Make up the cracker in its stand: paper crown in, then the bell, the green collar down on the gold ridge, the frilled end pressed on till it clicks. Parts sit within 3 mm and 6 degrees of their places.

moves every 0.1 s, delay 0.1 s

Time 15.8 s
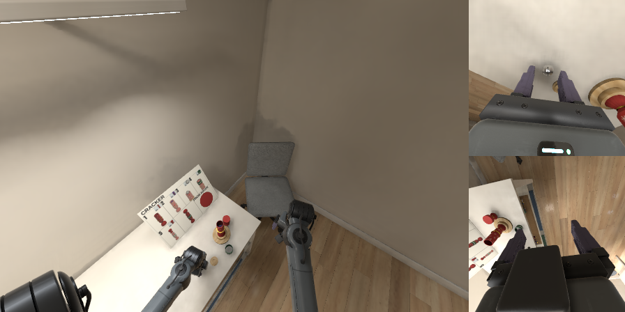C545 R555681309500600500579500439094e540640221 L456750290500600499524501597047e421654217

L501513501e503503506
L500507501e502502503
Le501500500
hold
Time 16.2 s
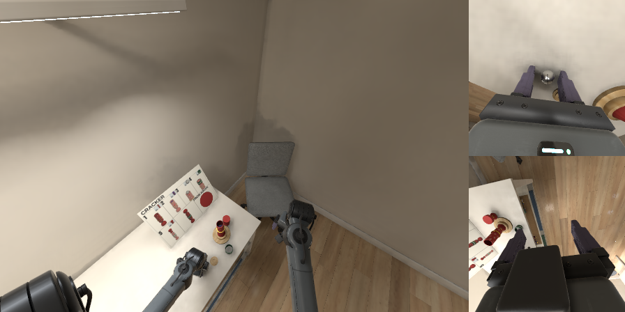C545 R555680309500600500579500439094e540640221 L457756290500600499523500597047e423655220

hold
L500500500500500500497
L500500500500500500497
hold
L500500500500500500497
L500500500500500500497
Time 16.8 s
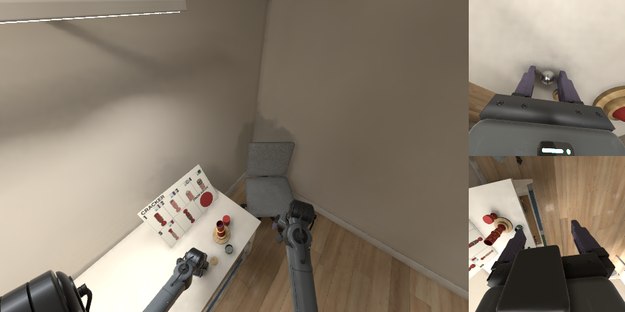C545 R555680309500600500579500439094e540640221 L457756290501600499523500597044e423655220

L500500500500500500497
L500500500500500500497
L500500500500500500497
L500500500500500500497
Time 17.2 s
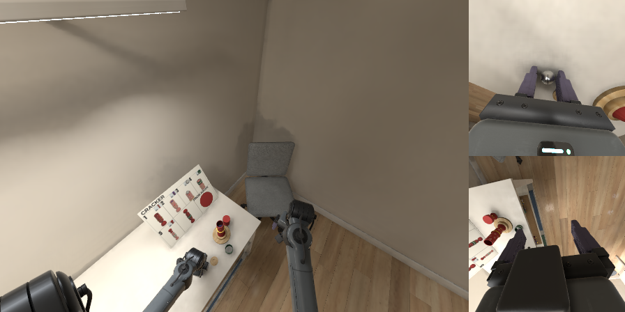C545 R555680309500600500579500439094e540640221 L457756290501600499523500597038e423655220

L500500500500500500497
L500500500500500500497
L500500500500500500497
L500500500500500500497
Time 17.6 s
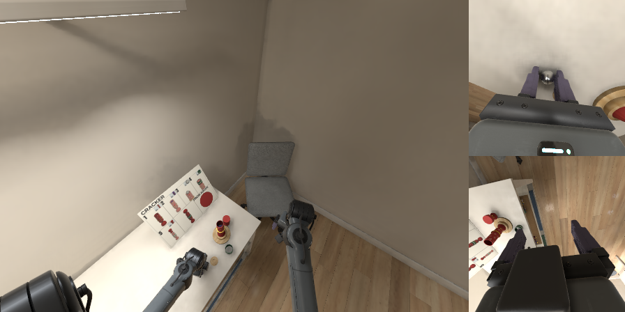C545 R555680309500600500579500439094e540640221 L457756290501600499523500597032e423655220

L500500500500500500497
L500500500500500500497
L500500500500500500497
L500500500500500500497
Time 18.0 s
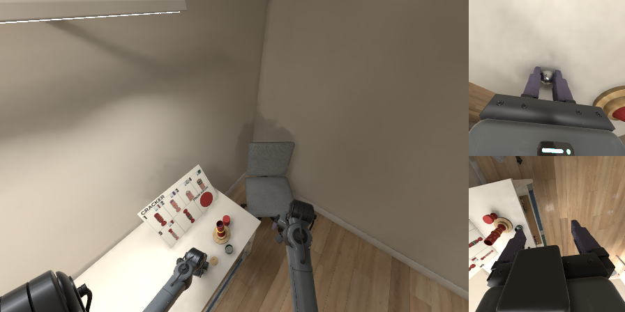C545 R555680309500600500579500439094e540640221 L457756290501600499523500597026e423655220

L500500500500500500497
L500500500500500500497
L500500500500500500497
L500500500500500500497
L500500500500500500497
L500500500500500500497
L500500500500500500497
L500500500500500500497
L500498500500500500497
L500493500500500500497
L501487500500500500497
